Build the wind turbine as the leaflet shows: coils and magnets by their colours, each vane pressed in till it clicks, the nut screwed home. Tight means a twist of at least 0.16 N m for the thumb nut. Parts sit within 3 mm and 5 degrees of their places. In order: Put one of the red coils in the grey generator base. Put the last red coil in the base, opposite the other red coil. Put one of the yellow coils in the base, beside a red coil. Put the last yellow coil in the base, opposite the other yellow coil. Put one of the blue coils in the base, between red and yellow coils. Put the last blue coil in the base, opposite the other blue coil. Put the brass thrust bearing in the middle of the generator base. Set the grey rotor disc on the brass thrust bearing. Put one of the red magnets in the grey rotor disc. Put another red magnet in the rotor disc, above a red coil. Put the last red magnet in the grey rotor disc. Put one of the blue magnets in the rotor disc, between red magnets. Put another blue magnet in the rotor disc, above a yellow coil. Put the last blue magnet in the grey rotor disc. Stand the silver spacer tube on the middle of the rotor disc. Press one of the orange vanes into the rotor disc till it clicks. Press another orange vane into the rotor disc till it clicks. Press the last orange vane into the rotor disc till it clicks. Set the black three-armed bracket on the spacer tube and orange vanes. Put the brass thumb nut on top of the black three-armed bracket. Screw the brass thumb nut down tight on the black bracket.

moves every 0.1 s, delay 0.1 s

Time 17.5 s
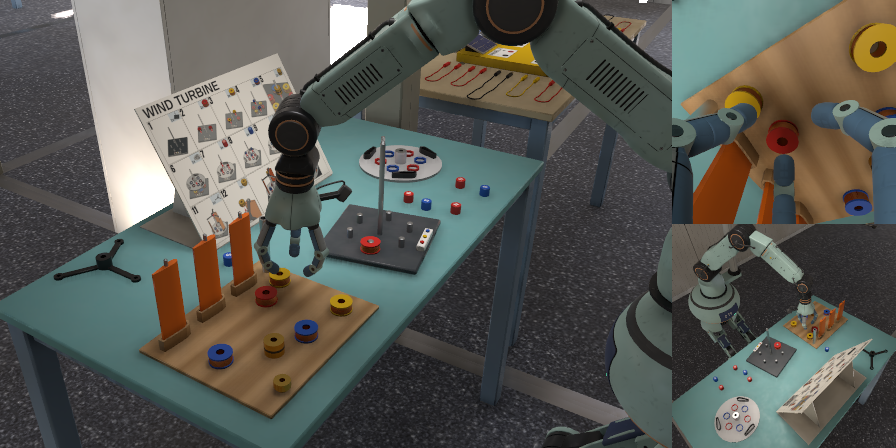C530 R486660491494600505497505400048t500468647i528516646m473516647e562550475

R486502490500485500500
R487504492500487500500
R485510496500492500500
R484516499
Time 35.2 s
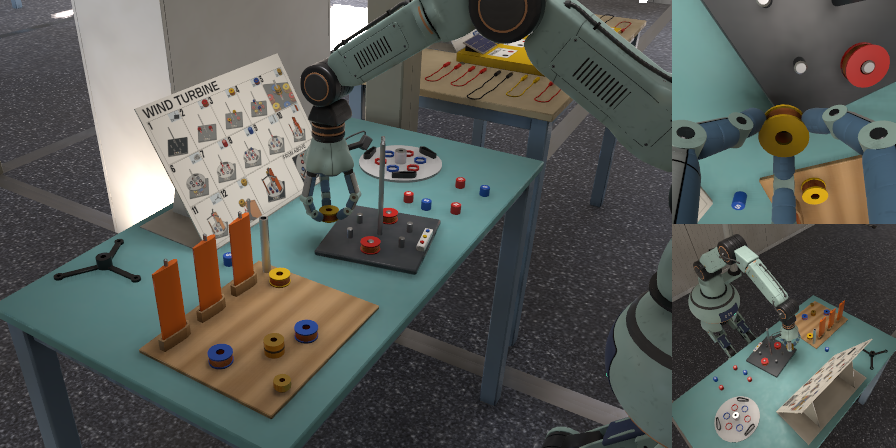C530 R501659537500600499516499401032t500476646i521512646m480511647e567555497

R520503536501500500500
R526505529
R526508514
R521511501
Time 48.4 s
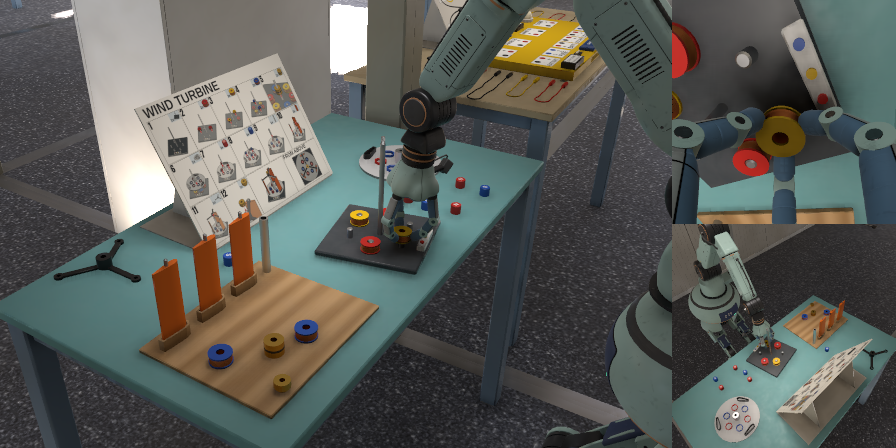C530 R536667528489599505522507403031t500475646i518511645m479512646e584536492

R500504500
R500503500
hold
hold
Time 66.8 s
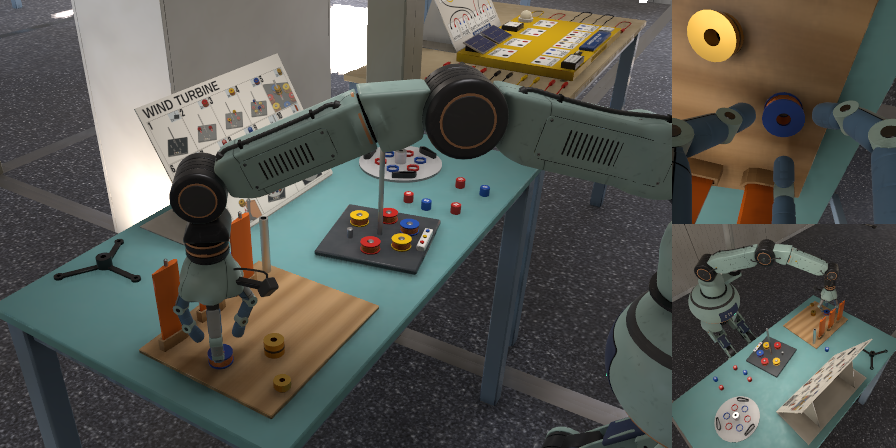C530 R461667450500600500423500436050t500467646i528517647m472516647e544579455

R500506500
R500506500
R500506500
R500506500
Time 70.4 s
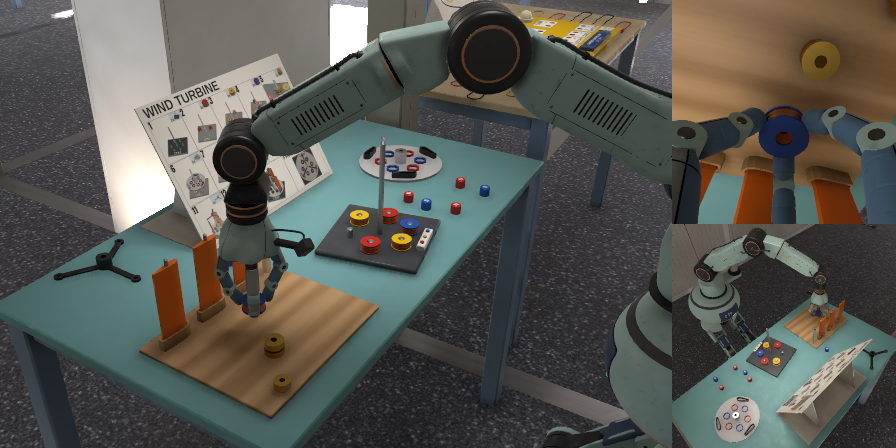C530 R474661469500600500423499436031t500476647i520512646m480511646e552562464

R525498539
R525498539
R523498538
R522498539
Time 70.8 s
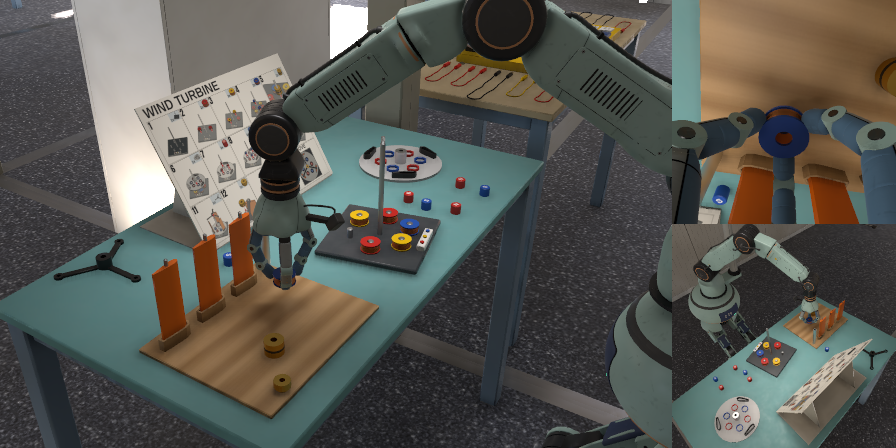C530 R485660486500600500423499436031t500476647i520512646m480511646e558554473

R521498540
R519498541
R517499541
R515500542
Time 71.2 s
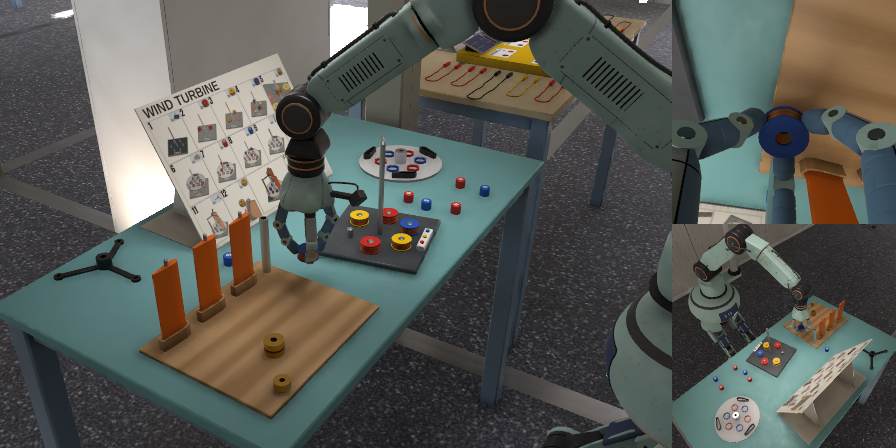C530 R494659503500600499423499436031t500476647i520512646m480512646e563550481

R513500543
R513500544
R514499543
R517501541
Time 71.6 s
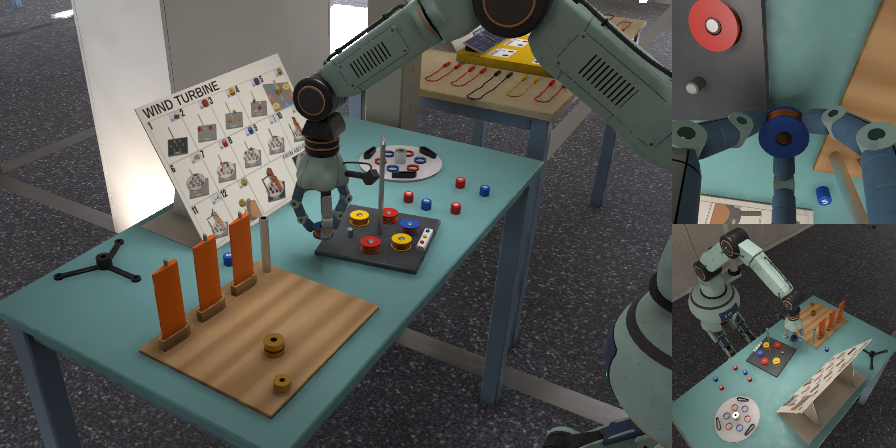C530 R500659522500600499423499436031t500476647i520512646m480512646e566551489

R519504536
R519508527
R518511517m514490493
R514511509
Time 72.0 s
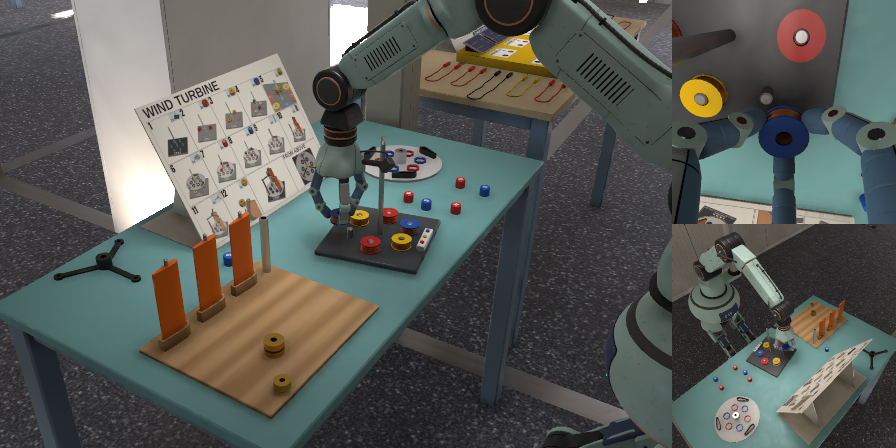C530 R508662536500600499423500436031t500476647i520512646m480512646e569552496

R508508504
R504504501
hold
hold
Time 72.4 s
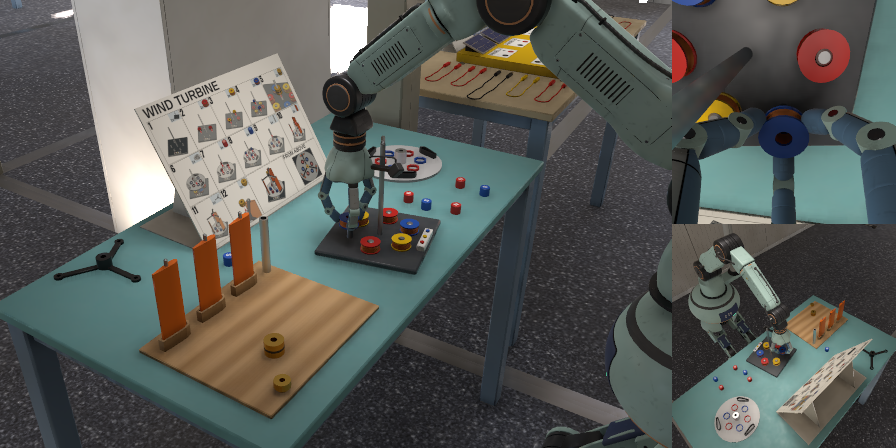C530 R511665538500600500423500436031t500476647i520512646m480511646e570552498

R500500500
R501501500
R502503500
R502504500
R501505500
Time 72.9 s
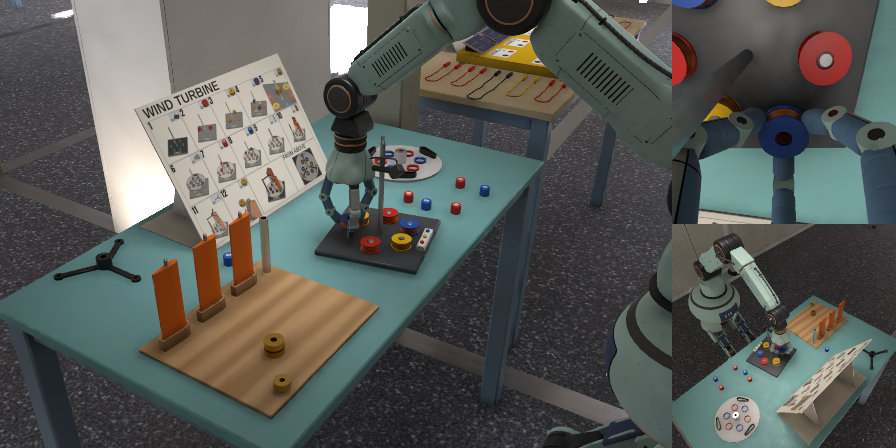C530 R511666538500600500423500436031t500476647i520512646m480511646e570552498

R500505500
R500506500
R500506500
R500505500
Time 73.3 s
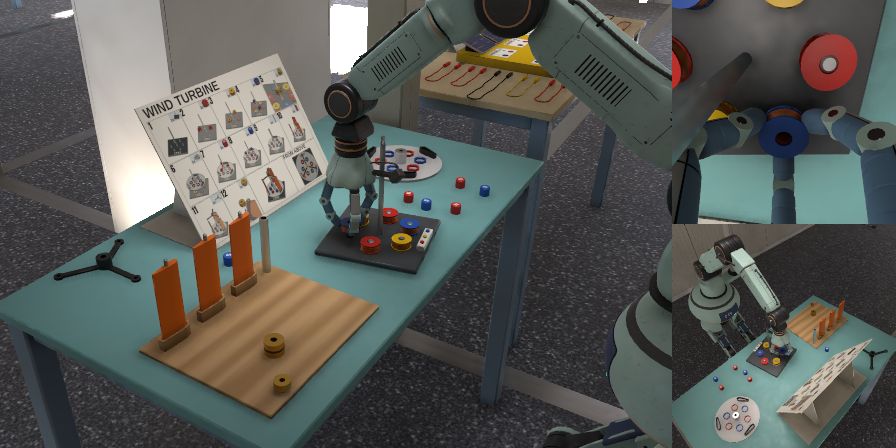C530 R512668538500600500423500436031t500476647i520512646m480511646e569554499

R500505500
R500505500
R500505500
R500505500
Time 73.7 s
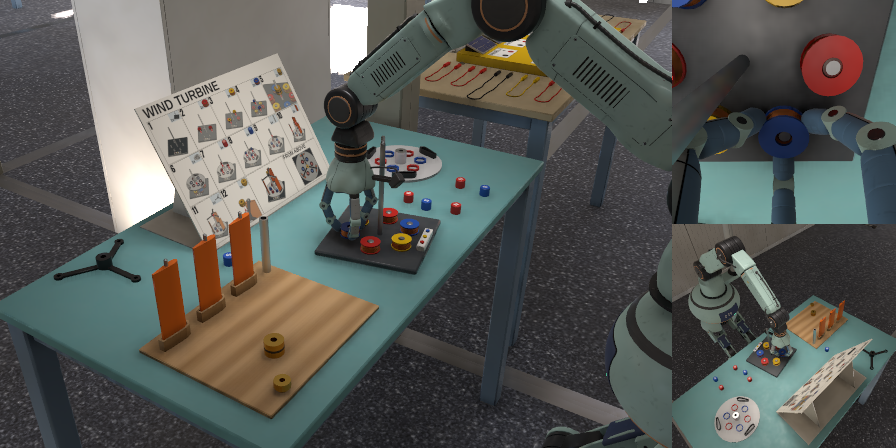C530 R512671538500600500423500436031t500476647i520512646m480511646e569555499

R500504500
R500502500
hold
hold
R500501500t500508497i492494496m508494496
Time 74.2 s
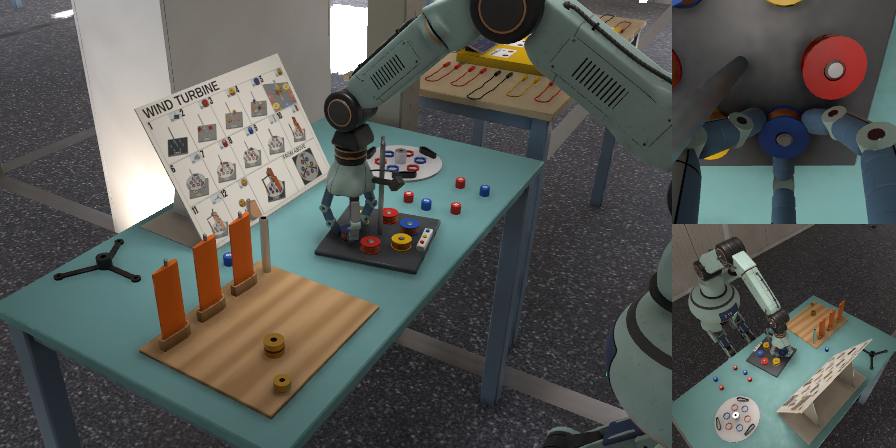C530 R512672538500600500423500436032t500475647i520512646m479512646e568556499

Rt500501500i499499500m501499500
Rt500498500i502501500m498501500
Rt500496500i503502500m497502500
Rt500495500i505503500m495503500
Rt500496500
Ri503501500
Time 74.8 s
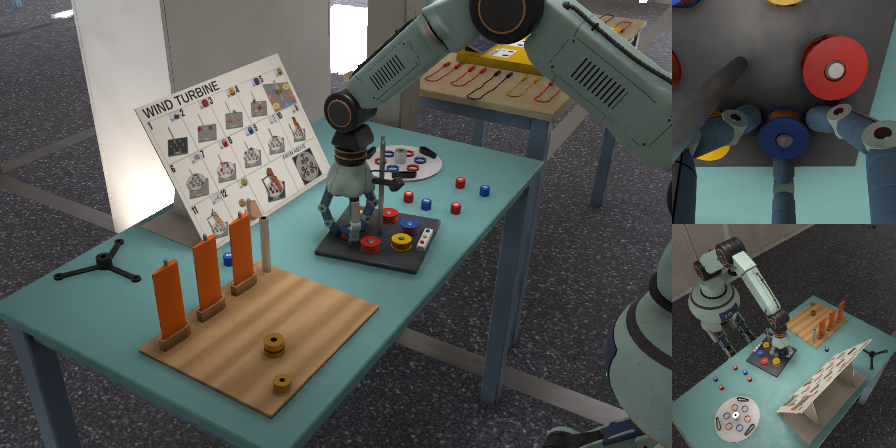C530 R512672538500600500423500436042t500470647i524515647m475514646e568556499

hold
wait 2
R500496500
R500491500
R500483499
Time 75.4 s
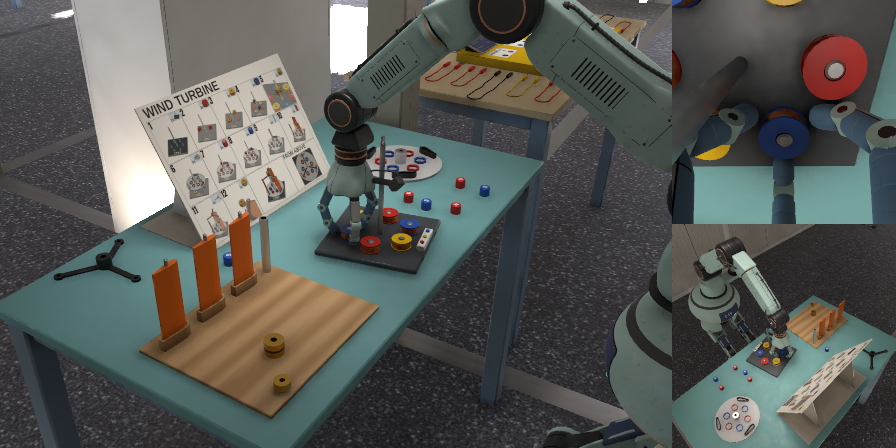C530 R512671538500600500423500436045t500469647i526515647m473515647e568555499

R497476497
R486475489
R477479483
R482489487
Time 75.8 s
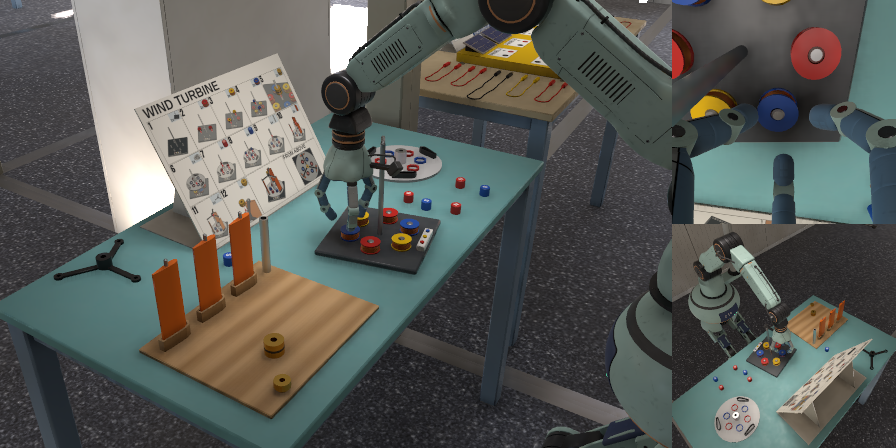C530 R509662536500600500423500436045t500469647i526515647m473515647e570551496

hold
R500500500
hold
R499499497t500505500i496497500m504498500
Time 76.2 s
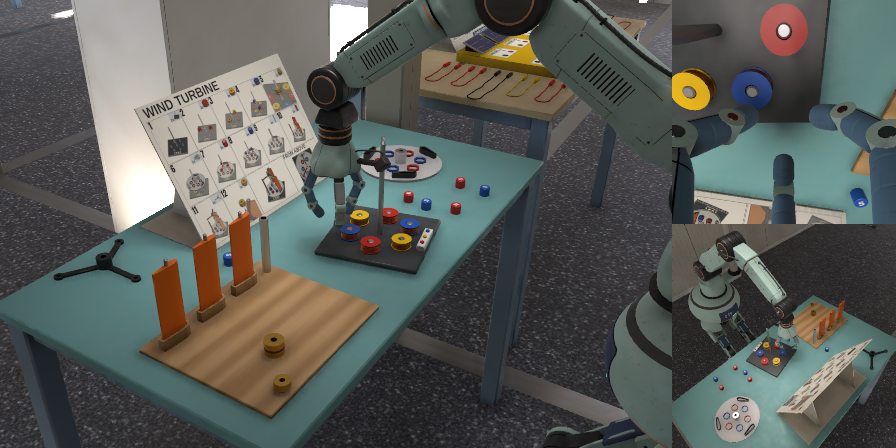C530 R505659533500600500423500436045t500469647i526515647m473515647e568552495

R494498481
R490497463t500505500i496497500m504498500
R489496455t500505500i496498500m504498500
R489495454t500505500i496498500m504498500
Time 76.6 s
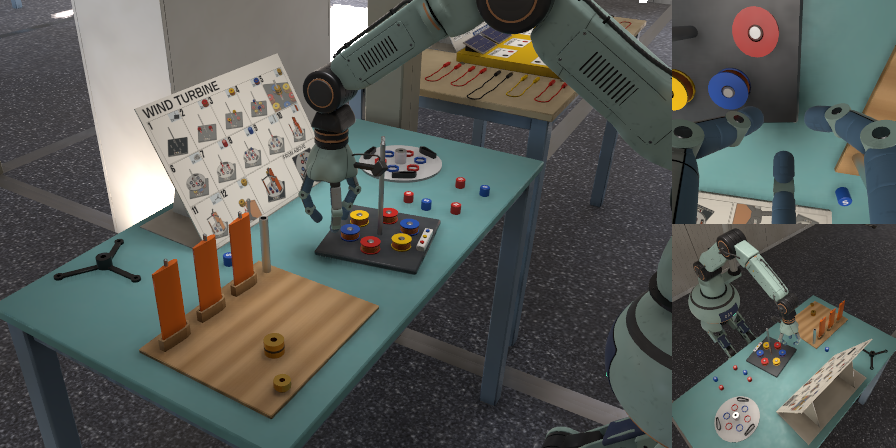C530 R502659524500600500423500436036t500474647i523513647m477513647e568550491

R488497456502499502500t500505500i496498500m504498500
R488498456504498505500t500505500i496498500m504497500
R488498456507496508500t500505500i496498500m504497500
R488498456509494510500t500505500i496497500m505497500
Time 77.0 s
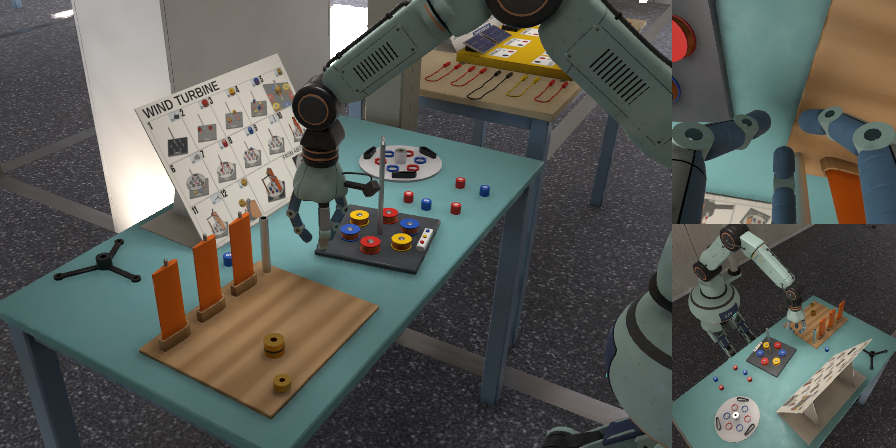C530 R497657505496600503424500435025t500481647i518510647m481511647e567545481

R487499455510494511500t500505500i496497500m505498500
R487500454510494511500t500505500i495497500m505498500
R486500454510494510500t500505500i495498500m505497500
R486500454510495510500t500505500i495498500m505497500
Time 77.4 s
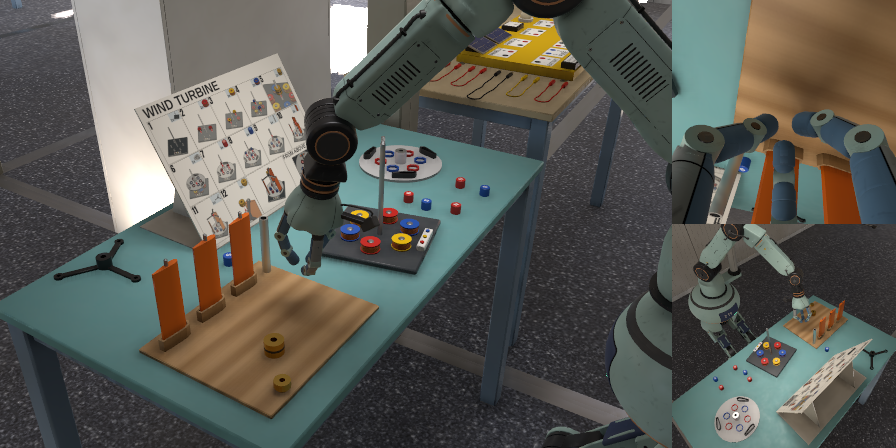C530 R491657485480596517430498428013t500487647i513507647m487508647e569540469

R486500453510495511500t500505500i495497500m505497500
R486501454509494511500t500505500i495497500m505497500
R487504459508495509500t500504500i495497500m505497500
R487507465507496507500t500503499i496498498m504498498
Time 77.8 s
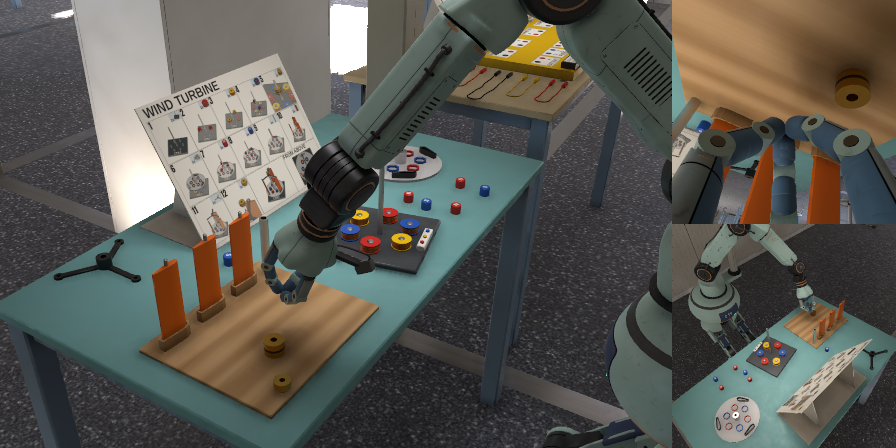C530 R484657465464589529437499423001t500493647i508505647m492505647e568540457

R488513473504498505500t500509496i490494494m510494494
R490516480t500513493i485491490m516491490
R493513487t500516491i482489487m519489487
R496508493
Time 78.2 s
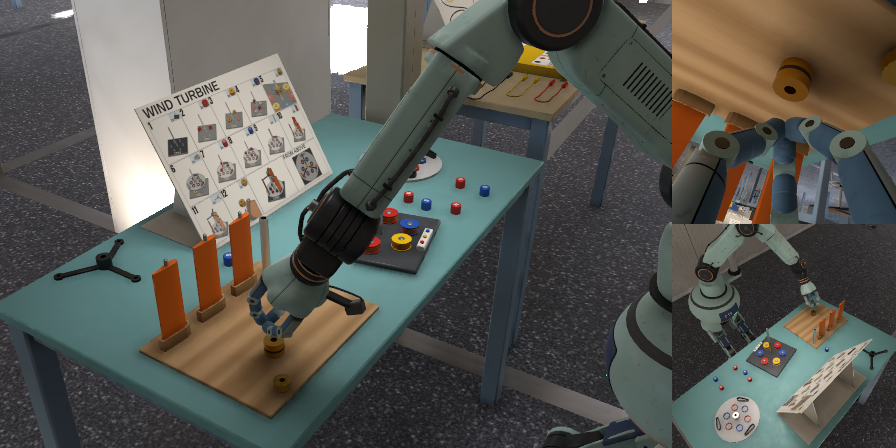C530 R479662453457584533439500421000t500494647i506504647m494504647e563545449

R498504497i482489488
hold
R500500500
hold
Rt500499499
Rt500496500
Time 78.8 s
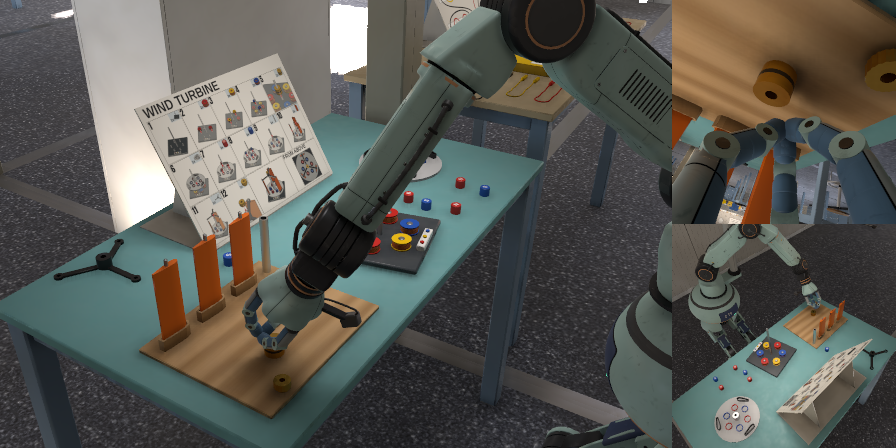C530 R478664451456584533439500420000t500495647i506504647m494504647e561547448

Rt500496500
Rt500496499
Rt500496499
Rt500495499
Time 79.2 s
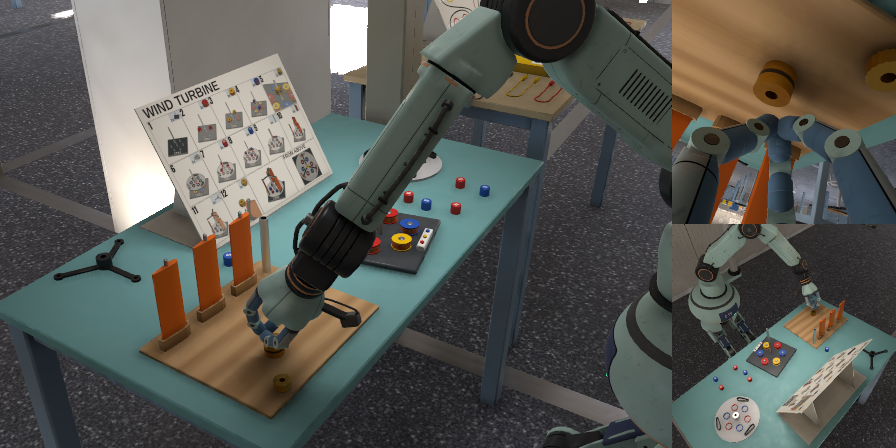C530 R478664451456584533439500420000t500487648i505499646m495499646e561547448

Rt500495499
Rt500495499
Rt500494500
Rt500493501
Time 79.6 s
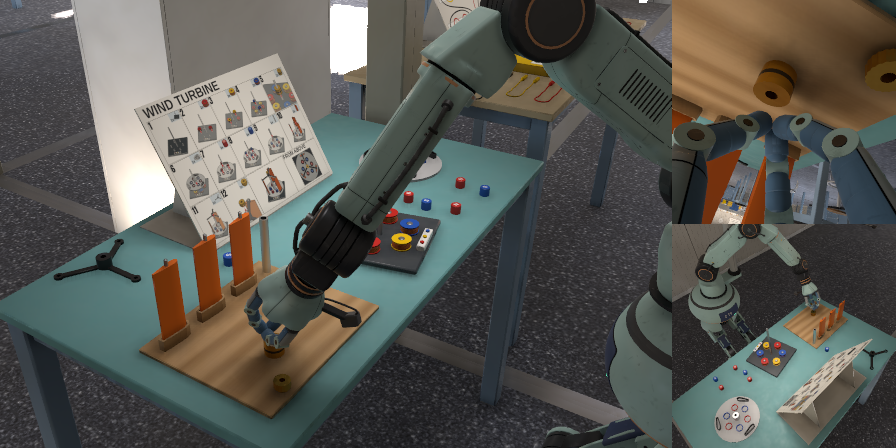C530 R478664451456584533439500420006t500480647i505496645m495496645e561547448

Rt500492501
Rt500492501
Rt500492500
Rt500494499i501507501m500507501
